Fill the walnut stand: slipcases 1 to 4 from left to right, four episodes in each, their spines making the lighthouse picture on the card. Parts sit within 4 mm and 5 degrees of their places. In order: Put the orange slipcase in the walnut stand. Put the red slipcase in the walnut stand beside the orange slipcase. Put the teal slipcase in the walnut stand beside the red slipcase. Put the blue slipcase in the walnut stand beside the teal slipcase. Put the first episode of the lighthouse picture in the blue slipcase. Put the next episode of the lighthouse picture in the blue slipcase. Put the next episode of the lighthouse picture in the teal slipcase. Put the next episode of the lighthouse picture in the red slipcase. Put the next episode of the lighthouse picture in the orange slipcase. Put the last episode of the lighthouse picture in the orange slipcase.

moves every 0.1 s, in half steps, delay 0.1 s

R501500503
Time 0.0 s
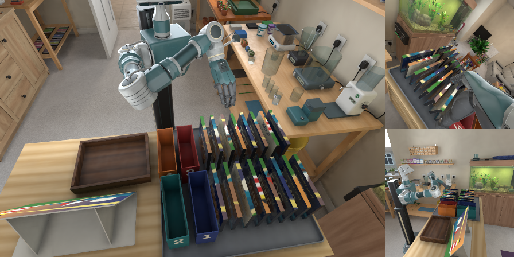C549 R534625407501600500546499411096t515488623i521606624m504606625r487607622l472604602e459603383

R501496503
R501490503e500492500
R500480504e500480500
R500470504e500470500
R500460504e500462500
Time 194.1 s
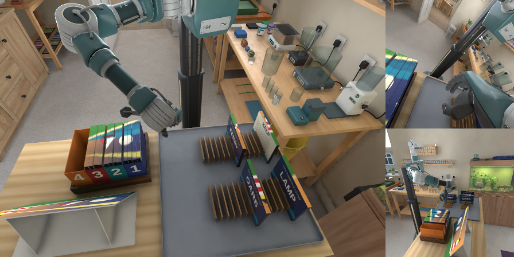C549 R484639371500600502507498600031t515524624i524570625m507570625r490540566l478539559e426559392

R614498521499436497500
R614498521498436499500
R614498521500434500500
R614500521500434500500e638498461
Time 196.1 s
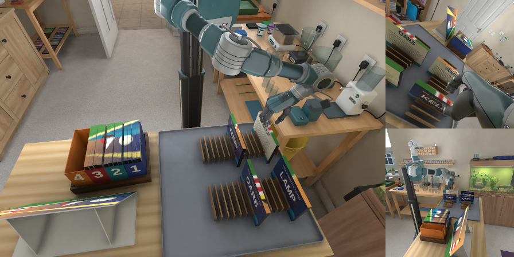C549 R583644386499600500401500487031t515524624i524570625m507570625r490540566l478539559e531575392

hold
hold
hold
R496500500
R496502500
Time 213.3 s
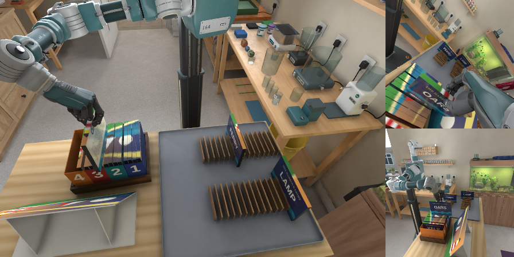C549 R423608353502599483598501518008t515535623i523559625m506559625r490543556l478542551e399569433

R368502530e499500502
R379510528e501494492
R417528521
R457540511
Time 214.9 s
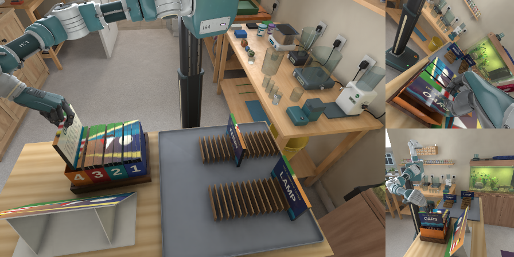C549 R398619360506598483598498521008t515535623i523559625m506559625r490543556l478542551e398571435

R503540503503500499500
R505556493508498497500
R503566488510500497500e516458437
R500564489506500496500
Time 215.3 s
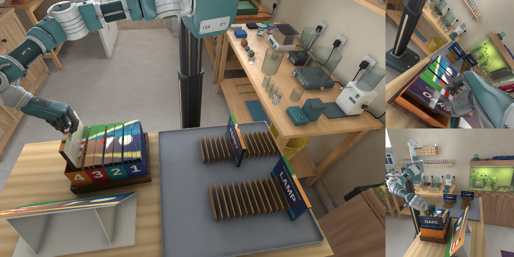C549 R399629360507599487597496522008t514536623i523559625m506559625r490543556l478542551e399569433

R499568497505500493500
R499562502500500494500
R501544503e523498451
R504522506499500497500e515506474
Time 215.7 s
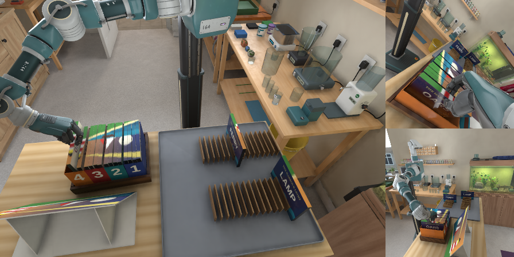C549 R398642358511599490597492521008t515536623i523559625m506559625r490543556l478542551e404563420

R504506506e512506481
R504502506500500496500
hold
hold
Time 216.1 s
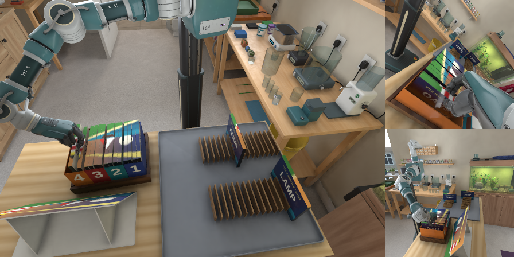C549 R398645358513599489597489521008t514536623i523559625m506559625r490543556l478542551e405564417

hold
R504498506t500514495i499493497m500492496
Rt500505499i500498499m500497499
R504496506t500499500i500501500m500501500
R508488507502500501500t500499500i500501500
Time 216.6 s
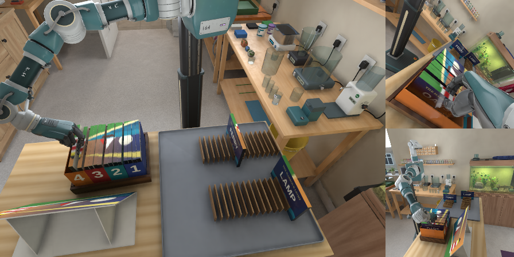C549 R398645358513599489597489522009t514535623i524559625m506559625r490543556l478542551e406564416

R520476508t500499499i500502500m500502499
R541466512500494500500t500498500i500503500m500502500
R576470519500478500500t500494500i500506500m500506500r500499501l500499501
R606480524502462501500t500491501i500508501m500508501r501497503
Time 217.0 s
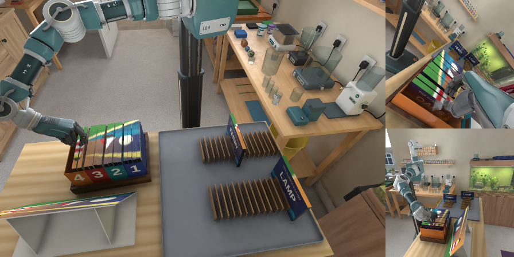C549 R402642358513599490597489523013t514533623i524562625m506562624r490543556l478542551e403564421

R616490522501448503500r500498506l500499504
R609494519501440503500m500504500
R601498516504434501500t501498500m500502500r500500503l501499506
R599498517504434501500r500500502l501500503
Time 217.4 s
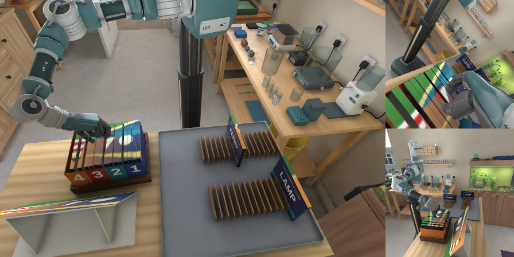C549 R422639362513599494585492553030t514525624i524569626m506569625r490540561l478540554e402564423

R599498517501436503500r500500502l500500503
R598498519499436502500r500500502l500500502
R598498519499436502500r500500502l501499502
R598498519499436502500r500500502l501500501
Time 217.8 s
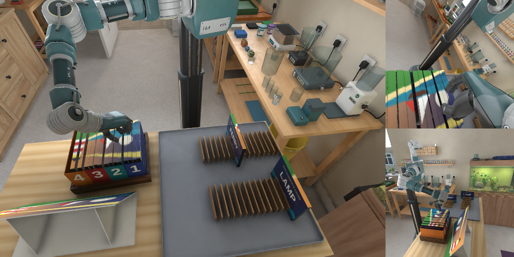C549 R442639365512599501553493584031t515524624i524570626m506570625r490540563l478540558e408561413

R600498518499436502500r500500502l501500501
R600498518499436502500e553504437
R599498517499436502500
R598498519499436502500
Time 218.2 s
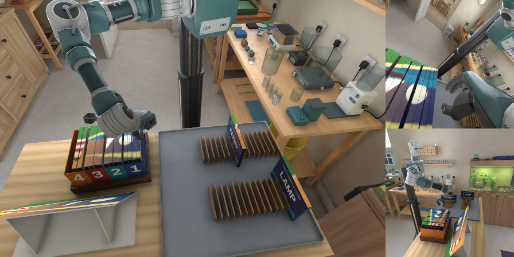C549 R462639368508600505511494599031t515524624i524570626m506570625r490540566l479539560e418559400

R598498519497436501500
R598498519497436501500
R598498519497438501500
R598498519497436501500
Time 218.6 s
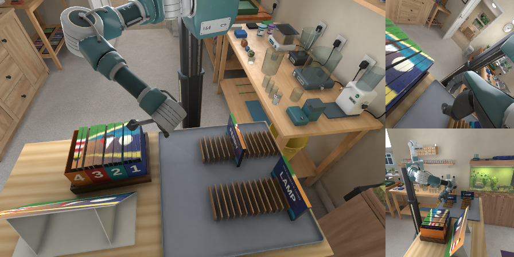C549 R481639371504600507467495594031t515524624i524570626m506570625r490540566l479539560e432559388

R600500520496436499500e603486452
R598498519496436499500e611480458
R598498519496436499500
R598498519496436500500
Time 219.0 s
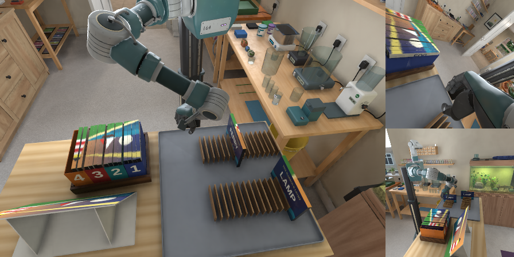C549 R501639374501600505429497571031t515524624i524570626m506570625r490540566l479539560e453557378

R598500519496436499500
R598500519496436499500
R595502520496436499500
R600502520497438497500
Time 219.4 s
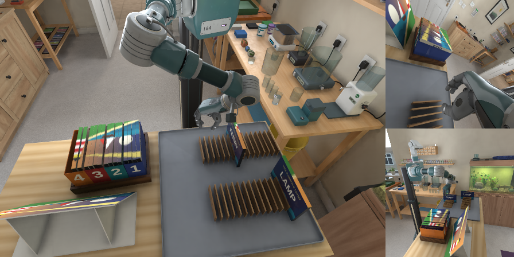C549 R520639377499600503406498533031t515524624i524570626m506570625r490540566l479539560e475556373

R610508521497442497500e614504510
R614514521499450497500e616508517
R598524519498468499500
R568528514498486499500
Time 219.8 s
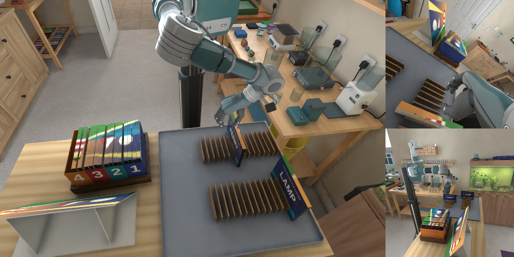C549 R541641381499600501400499493031t515524624i524570626m506570625r490540566l479539560e497557375

R533522509
hold
hold
hold
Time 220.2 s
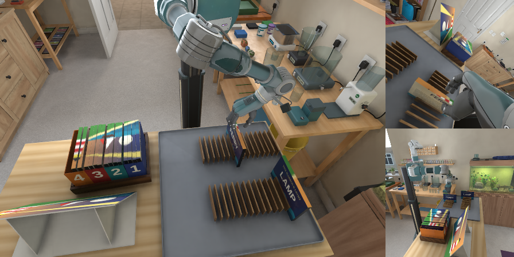C549 R551645383499600500401499487031t515524624i524570626m506570625r490540566l479539560e506561377

hold
R499524502501500498500t500505500i500493499m500495500
R497544501t500510500i500488499m500489500
R497540501t500511500i500489500m500488500
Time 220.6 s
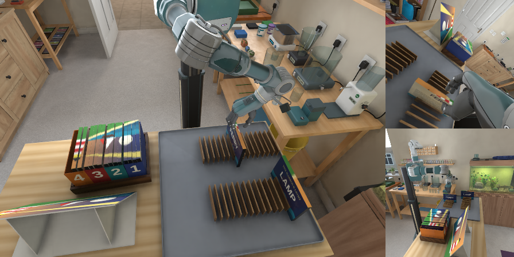C549 R550646382500600500401500487029t515525624i524568626m506569625r490540566l479539560e506561377

Rt500509500i500496500m500495500
Rt499500500i500499500m500496500
Rt501507497i499495498m500496498r500500499l500500499
R501496503t502516493i498490496m499491495r500500497l500500497
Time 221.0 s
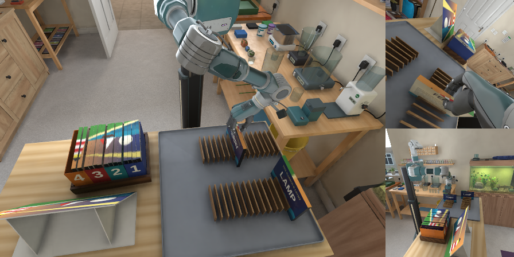C549 R550651382500600501401500487012t515533625i524560626m506560626r490540566l479539560e506564377

R501486503t502522491i498489496m499490495
R501456503r500500497
R501424503t503523491i498488496m500490495r500500497l501500498
R501392503l501501498
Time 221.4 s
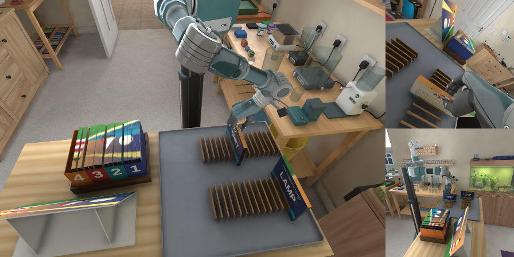C549 R550648382500600501401500487009t515534623i524558625m506558625r490540563l479540557e506562377

R500374500t503522491r500500497l501501498
R494364493t502521492i498489496m499491496r500500497l500500498e474408505
R485370483t502519493i498490496l500500498e473388515
R460392459t502518493i498491496m499492496r500501497l500500498e457392517
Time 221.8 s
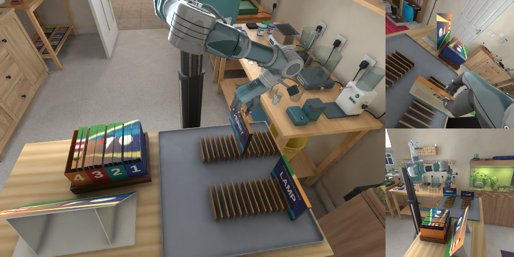C549 R550625382501600500401501487008t515534623i524558625m506558625r490540560l479540554e501548377

R437422437l500501498e432424510
R416458418t502517494m500493497e415466499
R407484408r500501499l500501499e412494494
R404498405497498501500m500492496r499502499l500501499e416504495
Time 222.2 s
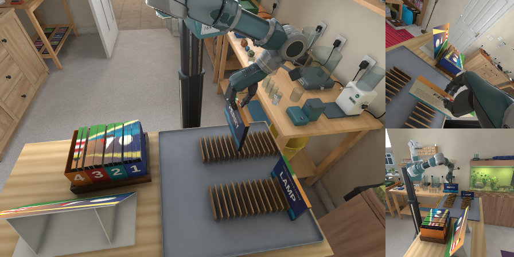C549 R538608370501600501401501487009t515534623i524558625m506558625r490541557l479541552e488531379

R406500405e419506498
R406500412496498500500e422508502
R400498416e422510506
R391498427t502518493e415516510
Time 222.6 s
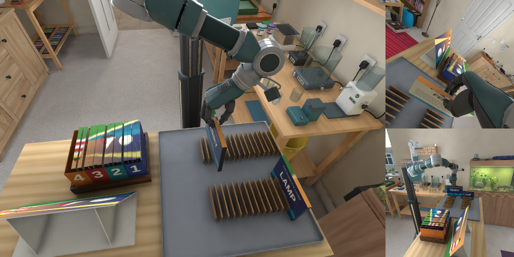C549 R519608351501600500401501486009t515534623i524558625m507558625r490543556l478542551e471532379

R382500439497498501500e406520515
R374500459496498500500e398516525
R369498479496498500500
R368496502
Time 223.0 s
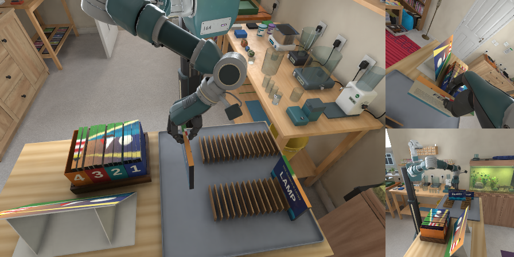C549 R495608337501600499401501485009t515534623i524558625m507559625r490543556l478542551e452535382

R367498517497498501500t503519493i498490496m499491496
R369500528
R369498533497498501500e384554577
R370498535e389570585
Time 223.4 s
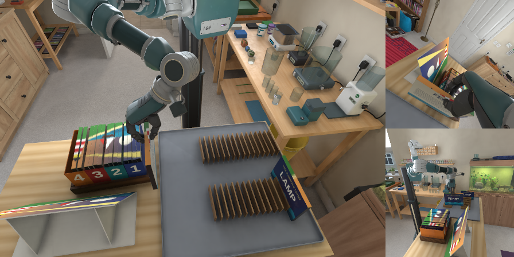C549 R468608339502600497401501483009t515535623i524558625m507558625r490543556l478542551e429539394

R371498533498498499500e399582594
R371498533e413586597
R371498533497498501500
R370498535
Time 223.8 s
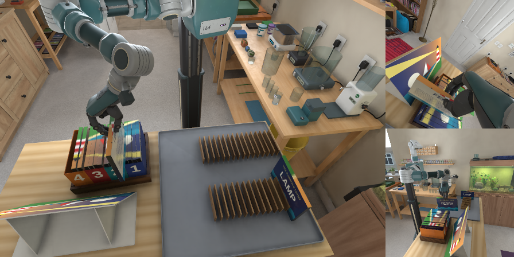C549 R442608345503600495402502482009t515535623i524558625m506558625r490543556l478542551e409555412

R370498535497498501500
R368498534
R369500533497498501500
R374504532
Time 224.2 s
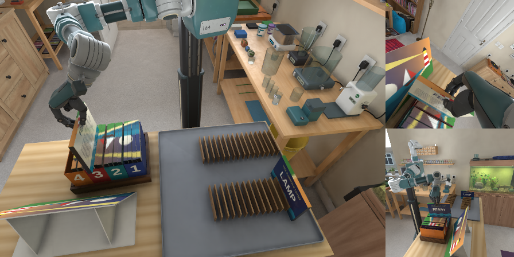C549 R415608352503600494402501481009t515535623i524558625m506558625r490543556l478542551e399570432

R382512531
R420528522
R461540513e499514525
R492530503e501512509
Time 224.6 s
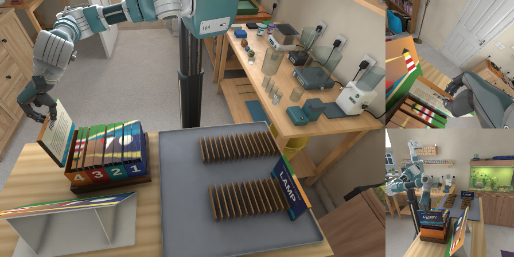C549 R392611358502600494402501480009t515535623i524558625m506558625r490543556l478542551e397577446

R502512501
hold
hold
R511506504
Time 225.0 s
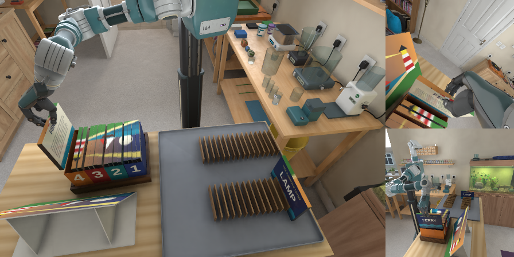C549 R390615358502600493402501480009t515535623i524558625m506558625r490543556l478542551e397578448

R519514505499502502500
R521514506
R516508504
R510508506e497486501
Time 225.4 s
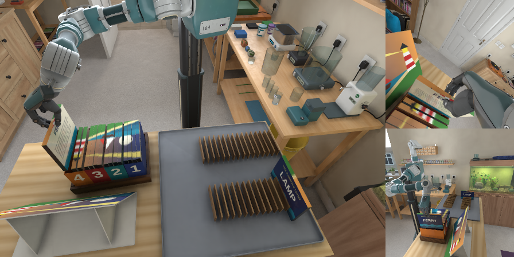C549 R393617358501600493402500481009t515535623i524558625m506558625r490543556l478542551e397578448

R504512506e496482505
R501518509e497490507
R502524507e500502506
R504540501504500500500e501498492
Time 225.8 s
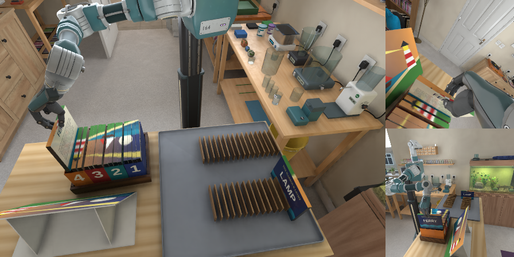C549 R394620359501600493402500481009t515535623i524558625m506558625r490543556l478542551e397576448

R503556493509500499500e502488473
R503566488509500499500e501482470
R501568492505500498500e502474468
R501568498e501474475
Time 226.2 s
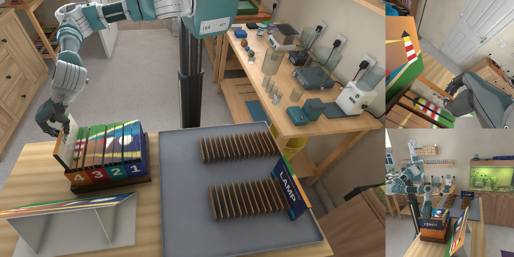C549 R394630358502600498402501481009t515535623i524558625m506558625r490543556l478542551e397574445

R501564503501500498500e502470473
R503544503500500494500e501484486
R506518502501500492500
R505506504500500494500
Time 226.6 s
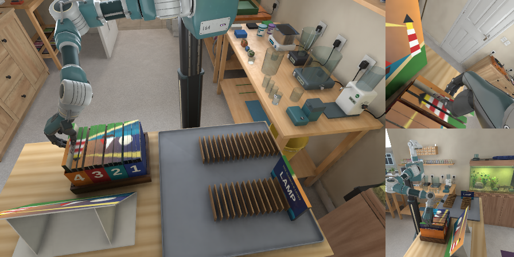C549 R394643357504600499402504481009t515534623i524558625m506558625r490543556l478542551e397569440

R502506505
R501508503501500496500
R500506500
hold
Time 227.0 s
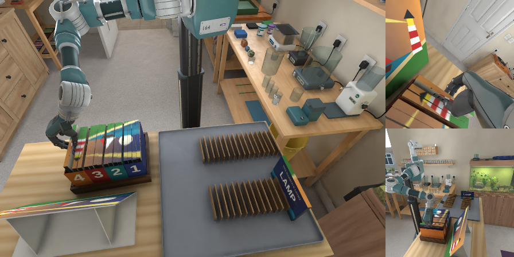C549 R394645358507600500402507481009t516534623i524558625m506558625r490543556l478542551e397569440

hold
R503498503
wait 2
Rt501509497i499495498m500496498
R501500503t499500500i500499500m500499500
R501498503t500499500i500501500m500501500e500490494
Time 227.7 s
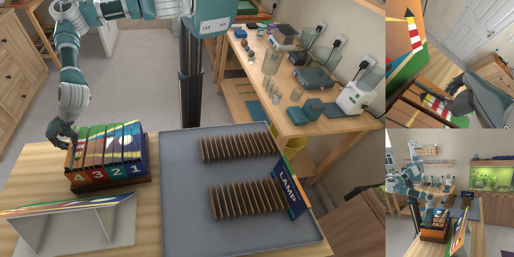C549 R394645357508600500402508481009t516534623i524558625m507558625r490543556l478542551e397569440

R503492503t500499500i500502500m500502500e500488494
R517480500t500499500i500502500m500502500
R536468497498504499500t500498500i500503500m500503500
R575472491500514500500t500492500i500509500m500509500r500500503l501498502
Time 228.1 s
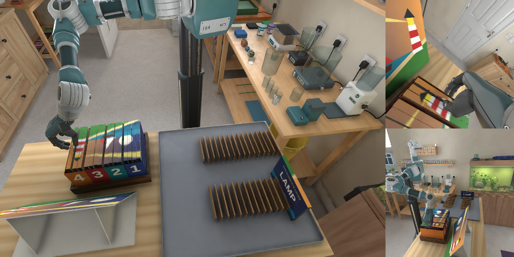C549 R395644357508600500402508481013t515532624i524560625m507561625r490543556l478542551e397568440

R611482485502526501500r500499504l500499503
R629492482504542501500i500507500m500506500r500498507l501498505
R627496483506554502500t500497501l500500504
R622498484506560502500r500501503l500500502
